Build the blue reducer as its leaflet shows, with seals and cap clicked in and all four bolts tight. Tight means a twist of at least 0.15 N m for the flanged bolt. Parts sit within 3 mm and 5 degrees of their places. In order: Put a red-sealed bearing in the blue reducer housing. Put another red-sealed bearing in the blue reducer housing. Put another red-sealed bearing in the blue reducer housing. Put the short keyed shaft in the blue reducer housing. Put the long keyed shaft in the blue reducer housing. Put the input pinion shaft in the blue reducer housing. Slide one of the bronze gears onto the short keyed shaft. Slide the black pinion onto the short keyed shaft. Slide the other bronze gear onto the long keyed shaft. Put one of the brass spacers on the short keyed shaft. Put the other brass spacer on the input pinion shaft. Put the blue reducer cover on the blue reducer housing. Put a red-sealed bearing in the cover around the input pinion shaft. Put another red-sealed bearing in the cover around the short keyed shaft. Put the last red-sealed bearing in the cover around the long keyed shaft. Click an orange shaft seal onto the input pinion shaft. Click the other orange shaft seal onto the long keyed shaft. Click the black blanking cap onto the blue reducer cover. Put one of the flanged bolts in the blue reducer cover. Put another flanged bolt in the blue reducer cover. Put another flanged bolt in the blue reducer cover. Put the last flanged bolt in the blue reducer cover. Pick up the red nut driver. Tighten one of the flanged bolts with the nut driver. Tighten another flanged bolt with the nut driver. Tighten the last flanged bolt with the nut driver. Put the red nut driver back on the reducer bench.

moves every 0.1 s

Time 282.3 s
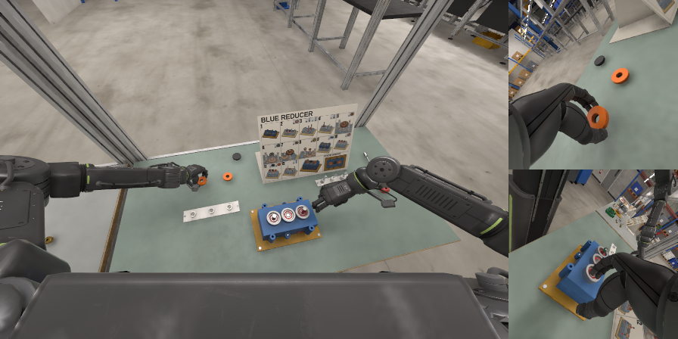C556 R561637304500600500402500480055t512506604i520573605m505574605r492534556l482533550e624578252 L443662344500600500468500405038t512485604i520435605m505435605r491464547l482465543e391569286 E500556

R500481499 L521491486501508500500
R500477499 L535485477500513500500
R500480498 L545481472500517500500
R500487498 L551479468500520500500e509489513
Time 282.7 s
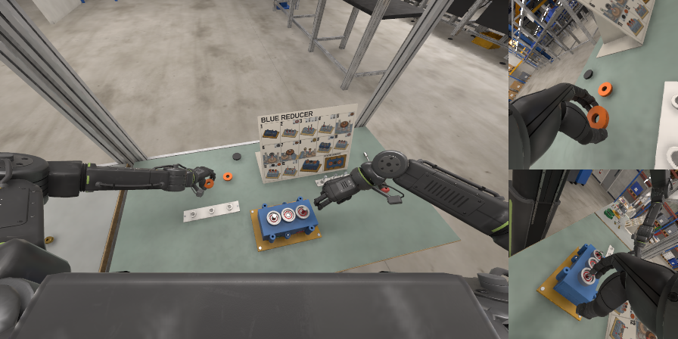C556 R561630304501600500402501480055t512506604i520573605m505574605r492534556l482533550e626575252 L455658337500600501455501411038t512485604i520435605m505435605r491464547l482465543e392568287 E500556

L554478466500522500500e513488517
L555477466500522500500e517488520
L555477466500523500500e520488522
L555477465499522500500
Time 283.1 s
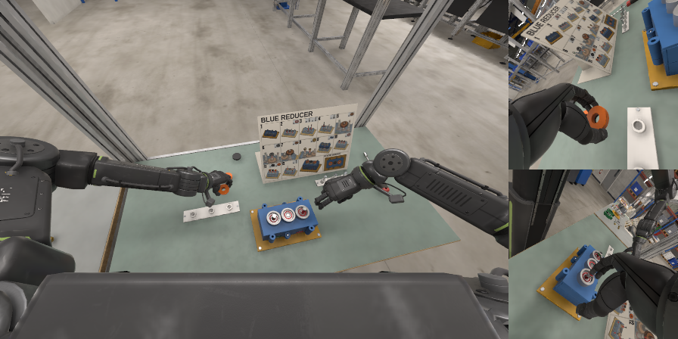C556 R561629304500600500402501480055t512506604i520573605m505574605r492534556l482533550e626575252 L473651327500600501434501425038t512485604i521435605m505435605r491464547l482465543e396565293 E500556

L555478465499522500500
L555478465500522500500
L555477466500522500500
L555477465500522500500e542484528
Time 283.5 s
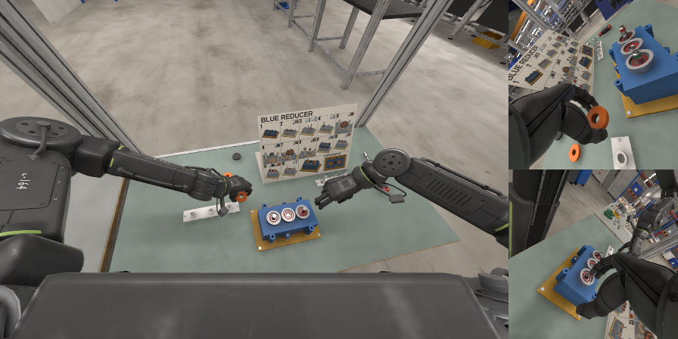C556 R561629304500600500402501480055t512506604i520573605m505574605r492534556l482533550e626575252 L491643316500600501418500443038t512485604i521435605m505435605r491464547l482465543e405561301 E500556

L554477466500522500500
L554478466500522500500
L552478466499522500500
L548482469499520500500
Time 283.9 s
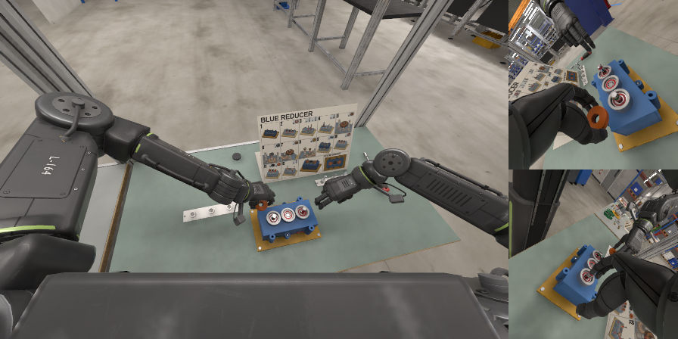C556 R561629304500600500402500480055t512506604i520573605m505574605r492534556l482533550e625575252 L509636305499600501406500465038t512485604i521435605m505435605r491464547l482465543e421556309 E500556

L541487473500517499500
L528496481500512499500e533492509
L516503488500508499500e520498505
L506505494e511501502
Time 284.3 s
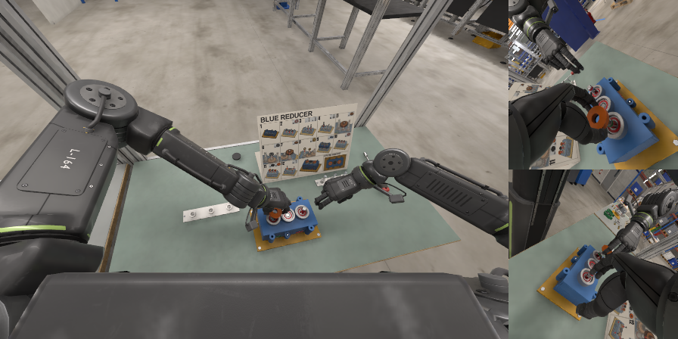C556 R561629304500600500402500480055t512506604i520573605m505574605r492534556l482533550e625575252 L517635299500600501402500478038t512485604i521435605m505435605r491464547l482465543e433553313 E500556

L502503497e504502501
L500501498e501503500
hold
hold
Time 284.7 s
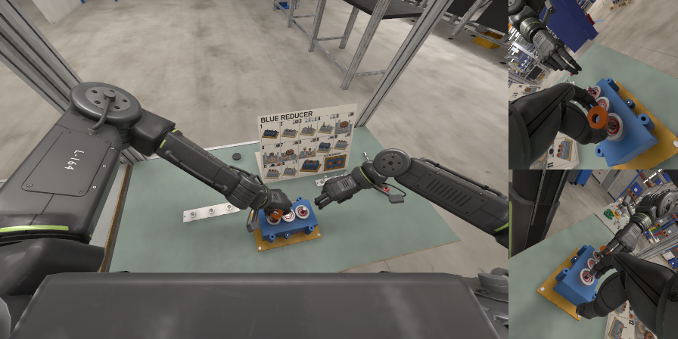C556 R561629304500600500402500480055t512506604i520573605m505574605r492534556l482533550e625575252 L519636299500600501402500479038t512485604i521435605m505435605r491464547l482465543e434554313 E500556

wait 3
R498499499
L498500499
R498499499
hold
hold
L497503497
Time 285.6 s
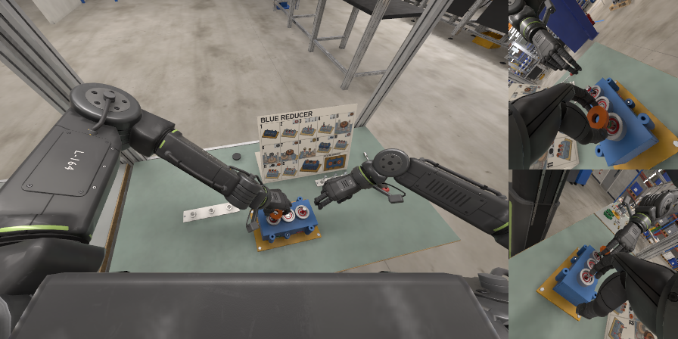C556 R561629304500600500402500480055t512506604i520573605m505574605r492534556l482533550e625575252 L518636299500600501402500479038t512485604i521435605m505435605r491464547l482465543e433554313 E500556

L495507495500500501500t502487498i498507499
L495509496
L496508497
L498507498
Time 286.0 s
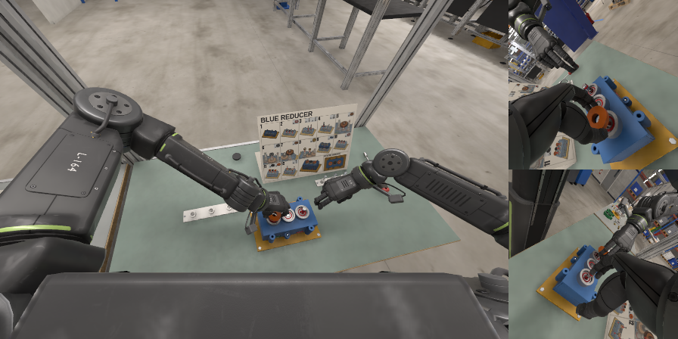C556 R561629304500600500402500480055t512506604i520573605m505574605r492534556l482533550e625575252 L517639298499600501402499479038t513486605i520435605m505435605r491464547l482465543e433556313 E500556

L498506499
hold
hold
L499500499
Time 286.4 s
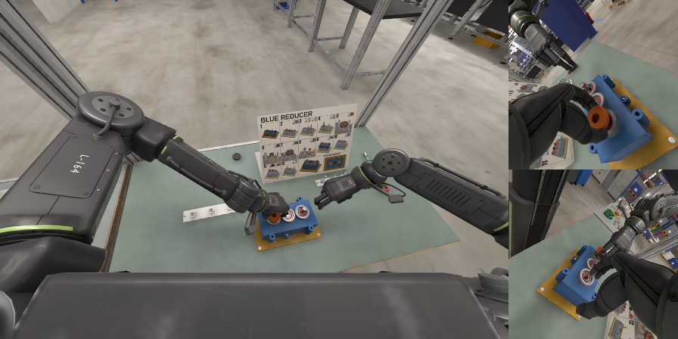C556 R561629304500600500402500480055t512506604i520573605m505574605r492534556l482533550e625575252 L517640298499600501402499479038t513486605i520435605m505435605r491464547l482465543e433558313 E500556

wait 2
L499505499
L499510499
L499512499t500487498
L499510498t500490499i499505500m500504499
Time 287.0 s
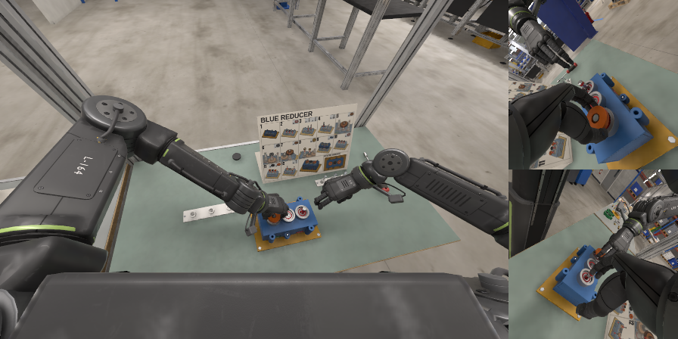C556 R561629304500600500402500480055t512506604i520573605m505574605r492534556l482533550e625575252 L517643298499600501402499479038t513486605i520435605m505435605r491464547l482465543e433560313 E500556

L499506499500501500500t500497500i500502500m500502500
Lt500501500i500499500m500499500
L499500499t500501500
Lt500502500i500498500m500498500
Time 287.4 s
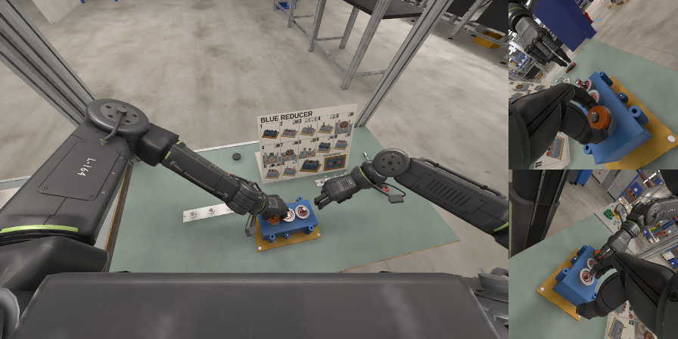C556 R561629304500600500402500480055t512506604i520573605m505574605r492534556l482533550e625575252 L517644298499600500402499480041t513487605i520434605m505433605r491464547l482465543e433561312 E500556

L499494499500499499500t500502500i500498500m500498500
L499490499t500505500i500496500m500496500r500501501l500500501
L499488499i500497500r500502503
L499489500t500496500i500503500m500503500r500502508l501502507
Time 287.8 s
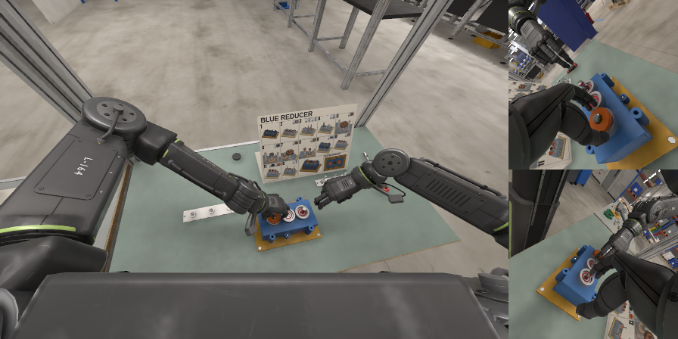C556 R561629304500600500402500480055t512506604i520573605m505574605r492534556l482533550e625575252 L517642298500600500402500479049t513491605i520430605m505430605r491465548l482465543e433560312 E500556

L499492500t500489500i500510500m500510500
L499495500t500488500i500512500m500512500r500500505
L499497499t500497500i500502500m500502500
Lt500493498i500504499m500504499r500500499l500500499
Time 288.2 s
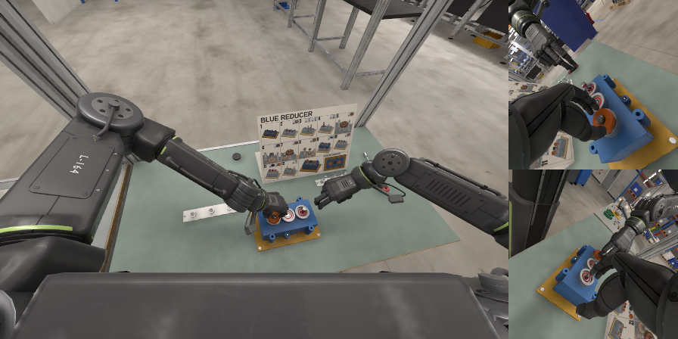C556 R561629304500600500402500480055t512506604i520573605m505574605r492534556l482533550e625575252 L517640298500600500402500479028t513481605i520440606m505440605r492466555l482467550e432558313 E500556

Lt500497500i500503500m500504500r500499500l500500501
L499500499t500497499m500503499r500499500l500500501
L499502499t500501500i500501500m500501500r500500501
L499504499t500498500i500501500m500501500
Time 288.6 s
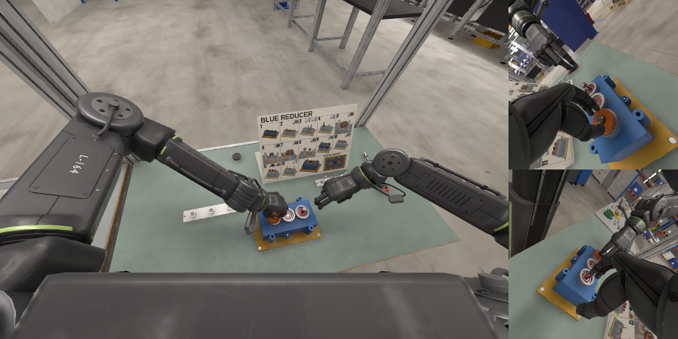C556 R561629304500600500402500480055t512506604i520573605m505574605r492534556l482533550e625575252 L517640298500600500402500479022t513478604i520443605m505442605r492466555l482467550e432558313 E500556

L499506499t500494499i500503499m500504499r500500499l500500499
L499508499t499500500i500501500m501500500r500500499l500500499
L499508498t500502500i500499500r500501500l501500500
L499508498m500499501r500500501l500500501
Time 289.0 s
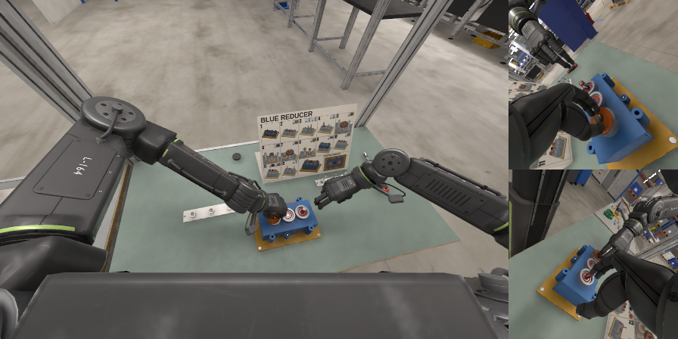C556 R561629304500600500402500480055t512506604i520573605m505574605r492534556l482533550e625575252 L517642298500600500402500479019t513475604i520445605m506443605r492466555l482467550e432560312 E500556

Lt500503501
Lt500503501
L498506499
L498506499499500500500t501504502
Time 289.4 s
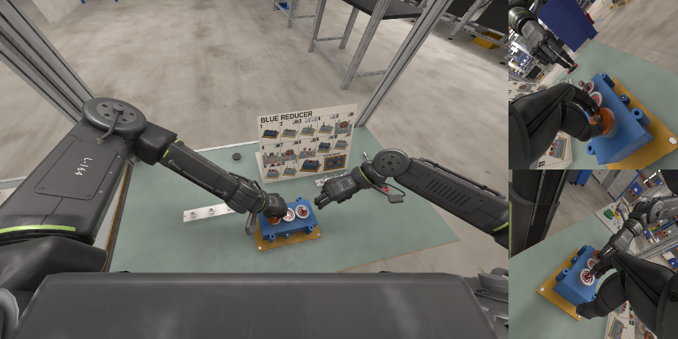C556 R561629304500600500402500480055t512506604i520573605m505574605r492534556l482533550e625575253 L517642299500600501402500479019t512476604i519445605m505444605r492466556l482467550e433560313 E500556

R499499500 Li501497502m500499501
Lt501505502
Li501497501
L498504499t501506501e500502500
L498500499i501496501e500496501
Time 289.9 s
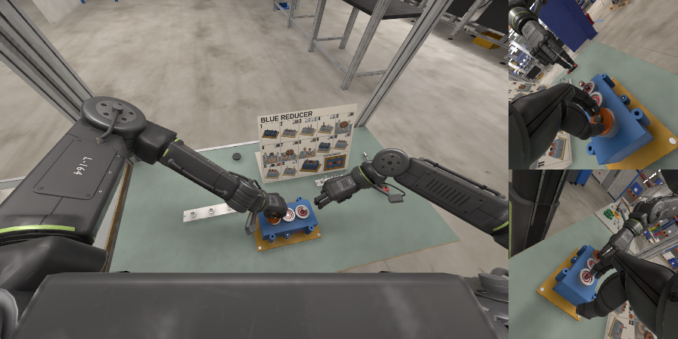C556 R561629305500600500402500480055t512506604i520573605m505574605r492534556l482533550e625575253 L517642299500600500402500479019t512476605i520445605m505443605r492466556l482467550e433560313 E500556

L498496499t501511501i501491501m500495501
L498495499t502519500i501484500m500488500
L499494499t501518499i500480499m500485500
L500496498t499508499i499491499m500490499
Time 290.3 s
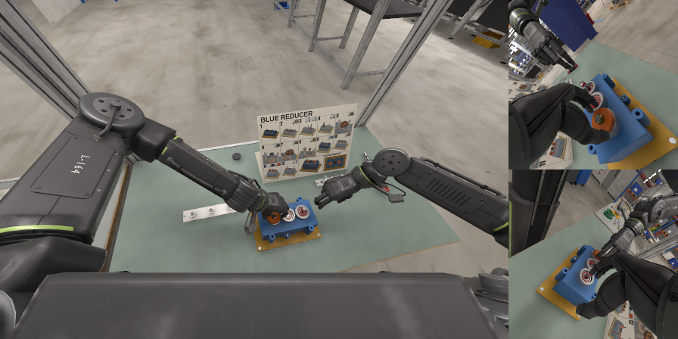C556 R561629304500600500402500480055t512506604i520573605m505574605r492534556l482533550e625575252 L517641298500600500402500479049t514492605i521429606m505432606r492466556l482467550e433558312 E500556

L500499499i499499499
L500503499t499498500
L500506499
L499509499
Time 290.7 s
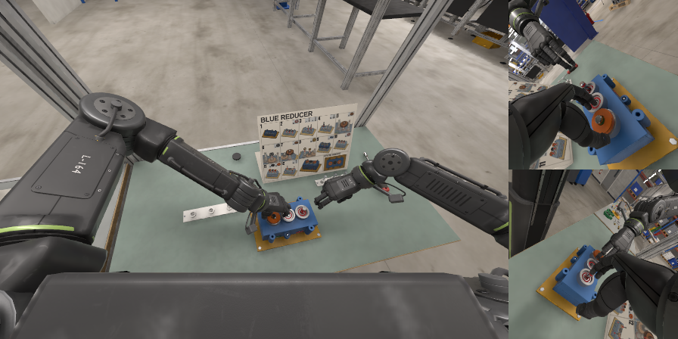C556 R561629304500600500402500480055t512506604i520573605m505574605r492534556l482533550e625575252 L518641298500600500402500479053t513493604i520428605m505428605r492466556l482467550e433559313 E500556

L499509499t500494500i500506500m500506500
L499507499t500490500m500510500
Lt500495500i500506500m500505500
Lt500501500i500505500m500505500
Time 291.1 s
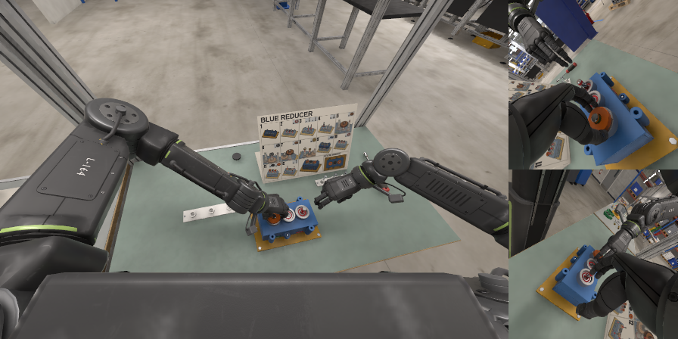C556 R561629304500600500402500480055t512506604i520573605m505574605r492534556l482533550e625575252 L518644298500600500402500479041t513488605i520434605m505435605r492466556l482467550e433561312 E500556

Lt500501500i500502500m500501500
Lt500495499m500502499r500500499l500500499
Lt501491499i500502500m500503499r500500497l501500498
L498500499
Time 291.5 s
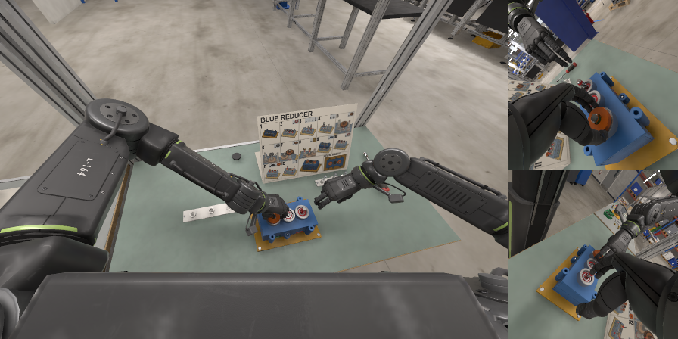C556 R561629304500600500402500480055t512506604i520573605m505574605r492534556l482533550e625575252 L518644298500600500402500479039t513488604i520435605m505436605r492466555l482467550e433561312 E500556

Li500504500m500504500r500500498l501500498
L499499499r500500498l500500498
L499498499m500505499r500500498l500500498
Lt500493499r500500498l500500498
